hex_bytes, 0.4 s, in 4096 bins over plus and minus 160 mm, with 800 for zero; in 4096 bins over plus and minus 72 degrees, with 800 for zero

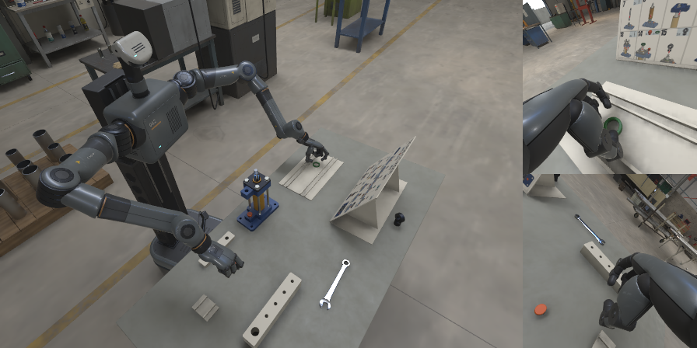R -164 903 473, 0 100 0, 92 0 -40, 14, tips 17 26 108, 26 67 109, 6 44 75, -13 41 67. L 228 1026 1112, 8 94 -34, -96 -2 -28, 25, tips 17 -18 108, 26 -74 109, 6 -44 75, -13 -40 67. Base. Camera 1839, -4 70 71, 100 6 0

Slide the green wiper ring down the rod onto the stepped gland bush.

800800800800800800DBA8008008008008008008008008008008008007A27FD8D1800800800BDF800800800800800800800800800800800800800800800
